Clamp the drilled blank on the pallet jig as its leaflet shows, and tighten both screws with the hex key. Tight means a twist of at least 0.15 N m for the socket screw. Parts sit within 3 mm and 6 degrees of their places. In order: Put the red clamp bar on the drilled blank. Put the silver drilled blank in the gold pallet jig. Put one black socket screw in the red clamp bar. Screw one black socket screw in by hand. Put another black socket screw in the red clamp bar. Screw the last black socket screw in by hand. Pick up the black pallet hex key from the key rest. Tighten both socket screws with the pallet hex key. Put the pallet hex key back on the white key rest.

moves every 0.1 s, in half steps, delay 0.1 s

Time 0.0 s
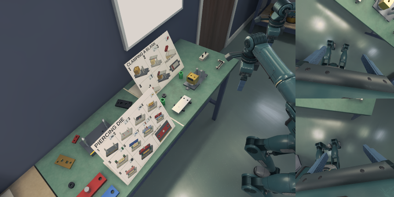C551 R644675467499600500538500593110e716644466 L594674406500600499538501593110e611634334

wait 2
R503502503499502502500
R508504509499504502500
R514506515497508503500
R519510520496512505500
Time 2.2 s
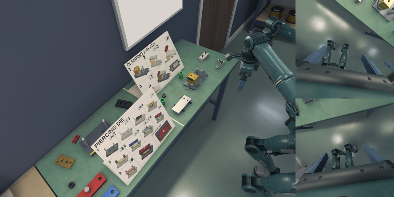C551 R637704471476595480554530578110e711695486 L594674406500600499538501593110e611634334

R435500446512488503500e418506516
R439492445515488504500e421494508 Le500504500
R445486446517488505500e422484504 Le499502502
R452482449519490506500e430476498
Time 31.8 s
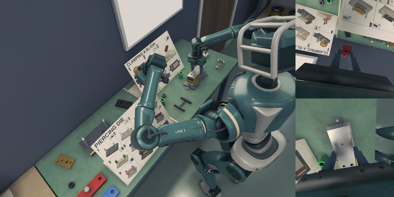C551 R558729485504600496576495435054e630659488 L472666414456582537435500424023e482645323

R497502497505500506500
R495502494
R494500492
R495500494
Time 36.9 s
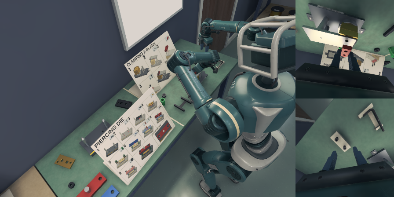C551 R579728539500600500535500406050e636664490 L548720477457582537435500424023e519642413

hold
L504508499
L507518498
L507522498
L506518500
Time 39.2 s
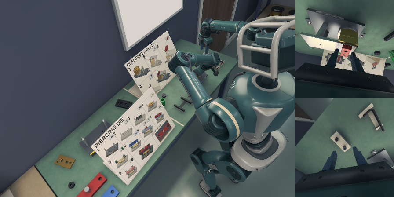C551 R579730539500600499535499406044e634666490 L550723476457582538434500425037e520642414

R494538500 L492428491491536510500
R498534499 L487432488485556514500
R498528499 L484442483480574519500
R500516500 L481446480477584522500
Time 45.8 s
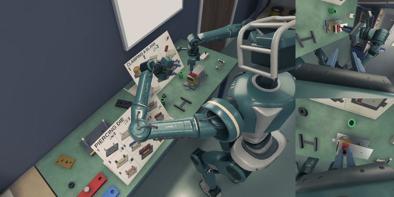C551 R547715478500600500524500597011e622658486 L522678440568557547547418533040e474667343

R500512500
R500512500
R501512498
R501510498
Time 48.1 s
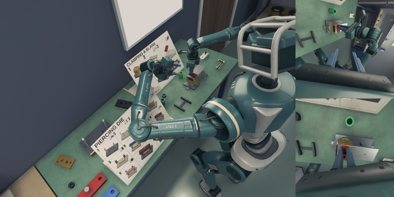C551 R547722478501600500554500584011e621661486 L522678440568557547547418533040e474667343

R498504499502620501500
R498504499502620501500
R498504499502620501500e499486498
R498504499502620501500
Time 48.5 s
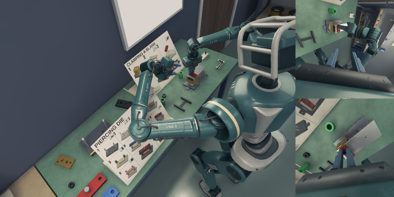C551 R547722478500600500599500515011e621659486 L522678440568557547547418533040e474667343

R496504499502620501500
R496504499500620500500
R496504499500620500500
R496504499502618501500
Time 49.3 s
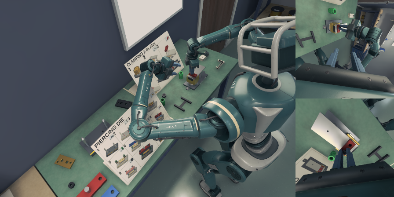C551 R547722478501600500501500400011e621655485 L522677440568557547547418533040e474667343

R496504501502620501500
R496504501504620501500
R496504501504620501500e495482494
R496504501502620501500
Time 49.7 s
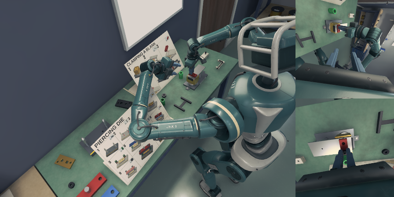C551 R547722478500600500425500434011e620653485 L522677440568557547547418533040e474667343

R498504501502620501500
R498504501502620501500
R498504501502620501500
R498504501502620501500
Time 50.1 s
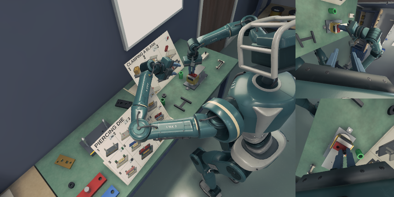C551 R547722478500600500401500513011e620650484 L522678440568557547547418533040e474667343

R498504501502620499500e493478490
R498504501502620499500
R498504501502610501500
R499504502502574501500
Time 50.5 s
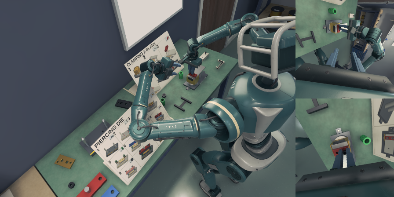C551 R547722478501600500442500582011e618646482 L522678440568557547547418533040e474667343

hold
R499504502500506500500
hold
R500500500500500500500
hold
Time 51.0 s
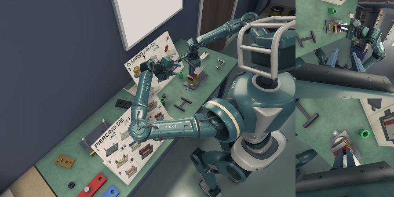C551 R547722478500600500454500589011e618645482 L522678440568557547547418533040e474667343

hold
hold
R500500500500500500510
R500500500500500500506
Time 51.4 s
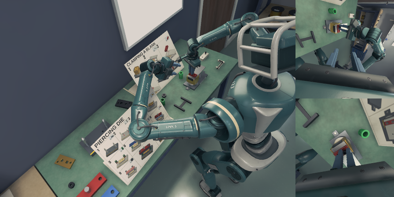C551 R547722478500600500454500589016e618645482 L522678440568557547547418533040e474667343

R500500500500496500500
R500500500500462500500
R499500502500416500500
R500500500498386499500
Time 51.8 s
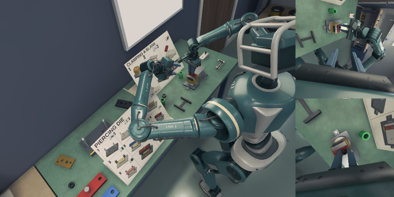C551 R547722478501600500430500572017e619647482 L522678440568557547547418533040e474667343

R500498500498380501500
R500500500498380501500
R500500500500378500500
R500500500500378500500
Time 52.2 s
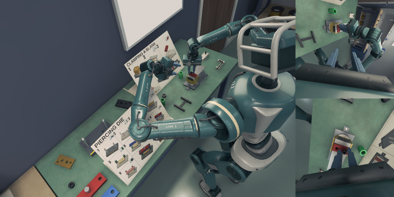C551 R547722478500600500400500493017e620651484 L522678440568557547547418533040e474667343

R498500499498378499500
R500500500498378499500e501510502
R500500500498378499500
R500500500499378502500
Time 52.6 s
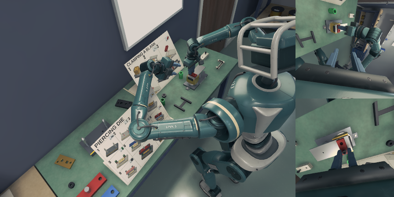C551 R547722478501600500450500413017e620653485 L522678440568557547547418533040e474667343

R500500500498378501500
R500502500498378499500
R500500500500378500500
R500500500500378500500e499508502
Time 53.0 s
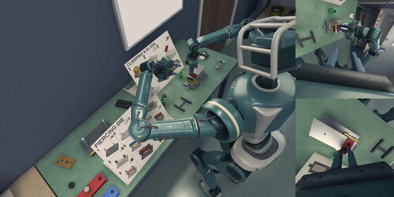C551 R547722478500600500526500403017e621657486 L522678440568557547547418533040e474667343

R500500500498380499500
R498500499498380499500
R500500500498378499500
R500500500498378501500e504502501
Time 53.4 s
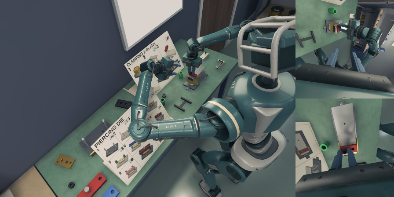C551 R547722478501600500590500457017e621659486 L522678440568557547547418533040e474667343

R500502500498378501500
R500500500500378500500
R500500500500378500500
R500500500498378499500
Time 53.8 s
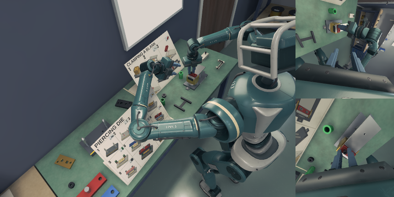C551 R547722478500600500591500542017e621660486 L522678440568557547547418533040e474667343

R500500500498378499500
R500500500498378499500
R500500500500382500494
R500500500500418500500
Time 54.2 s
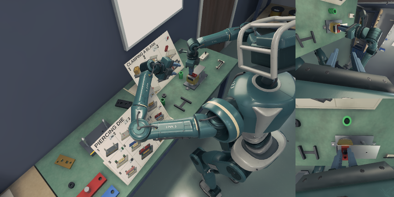C551 R547722478500600500527500596017e621662487 L522678440568557547547418533040e474667343

R500500500500464500500
hold
R500500500500502500500
R500500500500540500500e496492499
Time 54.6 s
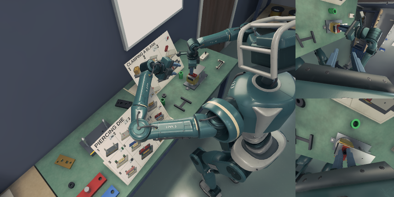C551 R547722478500600500511500599013e621663487 L522678440568557547547418533040e474667343

R500500500500586500500
R500500500502614501500
R500500500502620501500
R499500498502622501500
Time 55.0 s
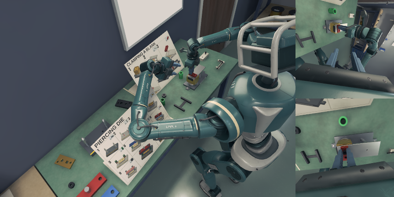C551 R547722478500600500574500568013e621661487 L522678440568557547547418533040e474667343

R499500498500624500500e497488497
R499500498500622500500
R499500498500622500500
R499500498502622501500
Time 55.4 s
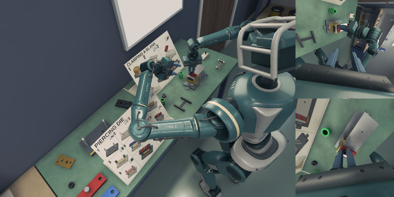C551 R547722478501600500599499486012e621659486 L522678440568557547547418533040e474667343

R499500498502622501500
R496500499502622501500e499488498
R496500499500620500500
R496500499501620502500
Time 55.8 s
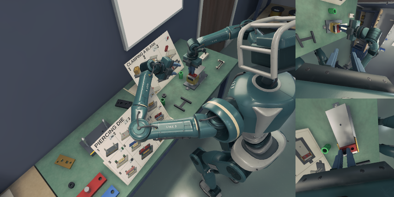C551 R547722478501600500543499410012e621657486 L522678440568557547547418533040e474667343

R498500499501620502500
R498500499502622501500e501482496
R498500499500622500500
R498500499502622501500
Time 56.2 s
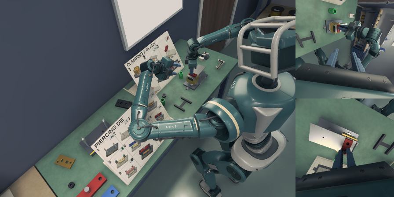C551 R547722478501600500469500405012e620655485 L522678440568557547547418533040e474667343

R498500499502622501500
R498500499502622501500
R498500499502620501500
R498500499502622501500e493482494
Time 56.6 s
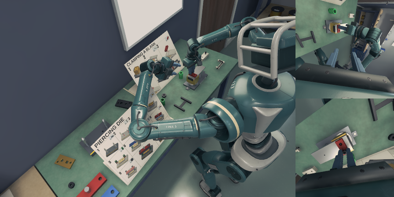C551 R547722478500600500407500463012e620652484 L522678440568557547547418533040e474667343

R498500499500622500500
R498500499500622500500
R498500499502622501500
R498500499502620501500
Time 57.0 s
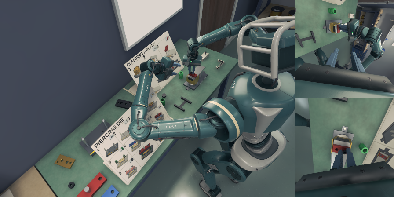C551 R547722478501600500412501548012e619649483 L522678440568557547547418533040e474667343

R498500499502618501500e495478490
R498500499502582501500
R498500499500538500500
hold
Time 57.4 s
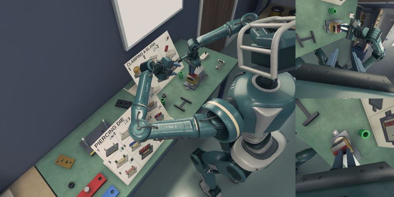C551 R547722478501600500454500589012e618646482 L522678440568557547547418533040e474667343

hold
R498500499500498500505
hold
R500500500500496500500
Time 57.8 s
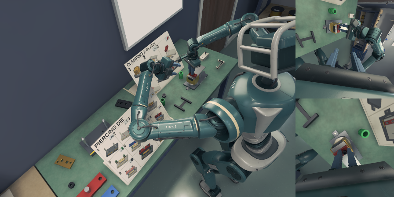C551 R547722478501600500454500589017e618646482 L522678440568557547547418533040e474667343

R500500500499460502500
R500500500499414502500
R500500500500386500500
R500498500500380500500
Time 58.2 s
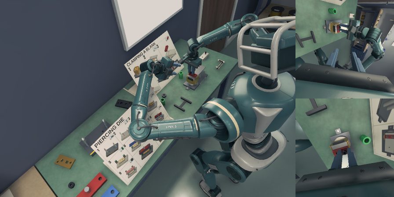C551 R547722478500600500417500555017e619648483 L522678440568557547547418533040e474667343

R500500500498378499500
R500500500498378499500
R499500502500378500500
R500500500500378500500e503508503
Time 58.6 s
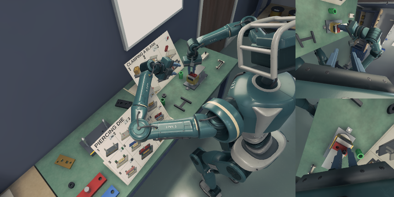C551 R547722478500600500408500461017e620652484 L522678440568557547547418533040e474667343

R500500500498378499500
R500500500498378499500
R500500500498378499500
R500500500498378501500
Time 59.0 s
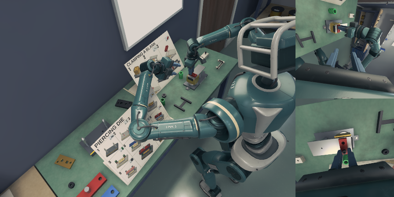C551 R547722478501600500461500408017e620655485 L522678440568557547547418533040e474667343

R500500500498380501500
R500500500500378500500e499508502
R500502500500378500500
R500500500498380499500
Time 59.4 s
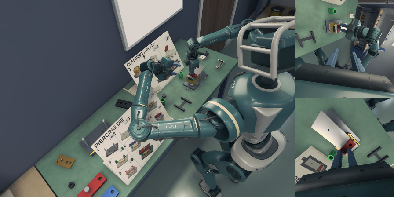C551 R547722478500600500546500411017e621657486 L522678440568557547547418533040e474667343

R502500501498380499500
R500500500498378499500
R500500500498378499500e500502500
R498500499498378501500
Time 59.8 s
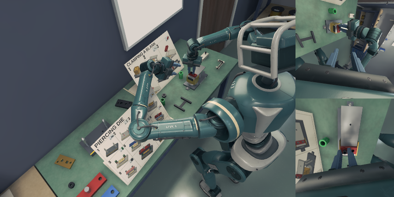C551 R547722478501600500597499478017e621659486 L522678440568557547547418533040e474667343

R498500499498378501500
R500502500500378500500
R500500500500378500500
R501500498498378499500
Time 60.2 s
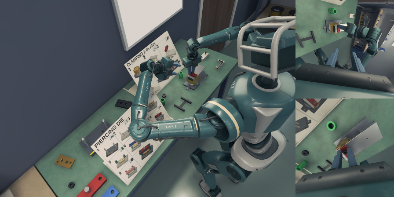C551 R547722478500600500580500561017e621661486 L522678440568557547547418533040e474667343

R500500500498378499500
R499500502500382500494
R500500500500418500500
R500500500500464500500e498496499
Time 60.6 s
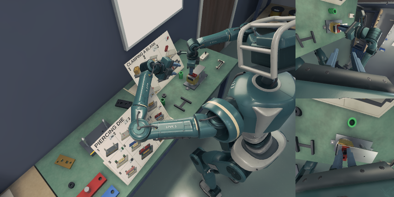C551 R547722478500600500514500599013e621663487 L522678440568557547547418533040e474667343

hold
R500500500500504500500
R500500500500540500500
R500500500500586500500
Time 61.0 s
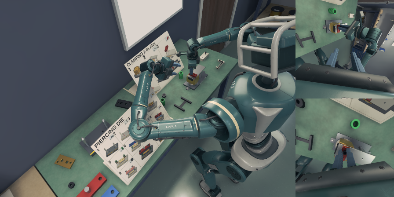C551 R547722478500600500521500598013e621662487 L522678440568557547547418533040e474667343

R501500498500614500500
R501500498502620501500
R501500498502622501500e501486498
R499500498500622500500
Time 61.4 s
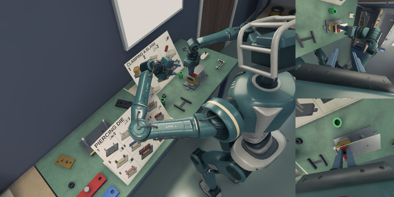C551 R547722478500600501587500549012e621661486 L522678440568557547547418533040e474667343

R499500498500620500500
R499500498500622500500
R499500498502622501500
R499500498502622501500
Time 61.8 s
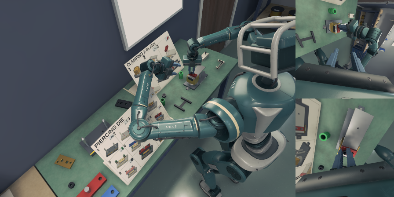C551 R547722478501600500594500465012e621659486 L522678440568557547547418533040e474667343

R496500499502622501500e499488498
R496500499499622502500
R496500499501622502500
R498500499502622501500
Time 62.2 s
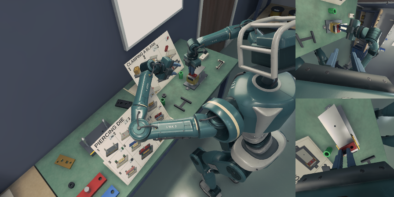C551 R547722478500600500533500405012e621657486 L522678440568557547547418533040e474667343

R498500499502620501500e499482496
R498500499502622501500
R498500499502622501500
R498500499500622500500
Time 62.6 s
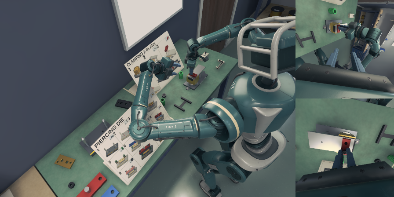C551 R547723478501600500440501420012e620654485 L522678440568557547547418533040e474667343

R498500499502622501500
R498500499502622501500
R498500499502622501500e497482495
R499500498502620501500
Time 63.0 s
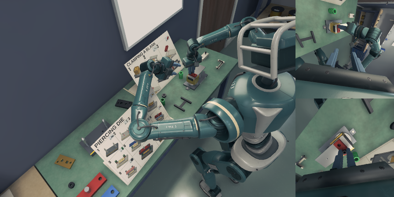C551 R547723478501600500401501485012e620652484 L522678440568557547547418533040e474667343

R499500498502620501500
R499500498499620502500
R498500499499622502500
R498500499502618501500e495476490
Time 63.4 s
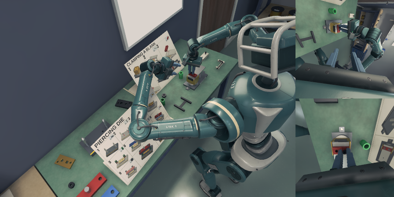C551 R547723478500600500425500566012e619649483 L522678440568557547547418533040e474667343

R498500501502582499500
R498500501500536500500
hold
hold
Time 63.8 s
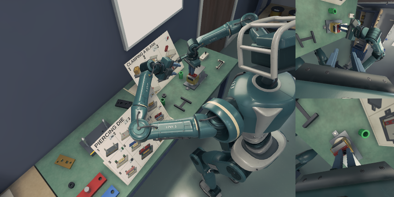C551 R547723478500600500454500589012e618646482 L522678440568557547547418533040e474667343

R500500500500498500505
hold
hold
hold
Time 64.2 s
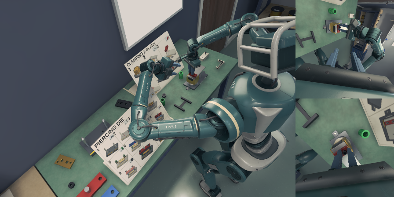C551 R547723478500600500454500589017e618646482 L522678440568557547547418533040e474667343

R500500500500496500500
R500498500500460500500
R500494500500414500500
R500496500498386499500
R500498500498380499500
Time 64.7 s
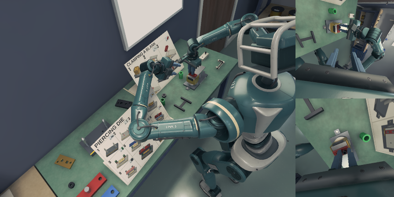C551 R547722478500600500423500564017e619648483 L522678440568557547547418533040e474667343

R499500502498378501500
R500500500499378502500
R500502500500378500500
R500500500500378500500
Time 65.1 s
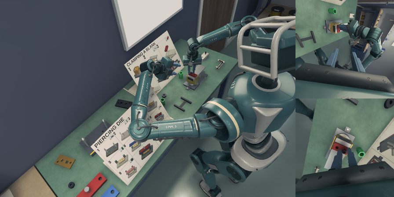C551 R547722478500600500402500482017e620652484 L522678440568557547547418533040e474667343

R500500500498378499500e501510502
R500500500498380499500
R500500500498378499500
R500500500498378501500
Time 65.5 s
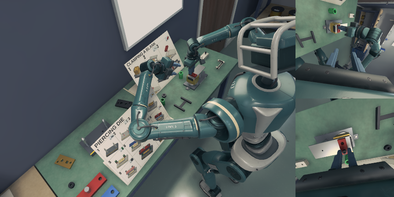C551 R547722478501600500451500413017e620655485 L522678440568557547547418533040e474667343

R500500500498380501500
R500500500500380500500
R500500500500378500500e500502500
R500500500498376499500
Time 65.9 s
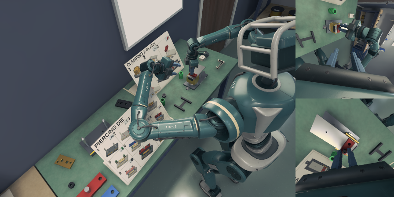C551 R547722478500600500535500406017e621657486 L522678440568557547547418533040e474667343

R500500500498378499500
R500502500498380499500
R500500500498378501500
R500500500498378501500
